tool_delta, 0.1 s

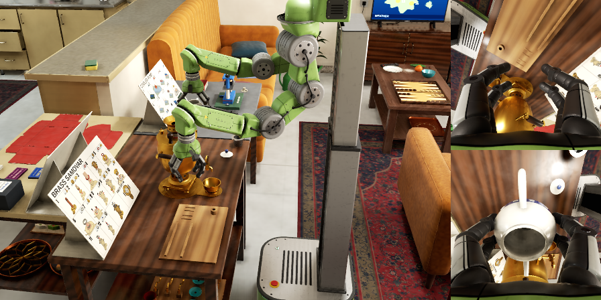R -156 854 1899, 0 100 0, 98 0 -20, 85, tips 19 -52 148, 18 49 147, -18 50 147, -18 -53 146. L -153 890 1417, -4 100 9, -91 0 -41, 50, tips 18 33 147, 18 -33 147, -18 -33 147, -18 33 147. Base. Camera 1111, -1 49 87, 100 2 0

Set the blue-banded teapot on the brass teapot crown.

R482491444500500502485t500509500i500481499m500480499r500524499 L500500500500500500499t500500500i500500500m500500500r500500500
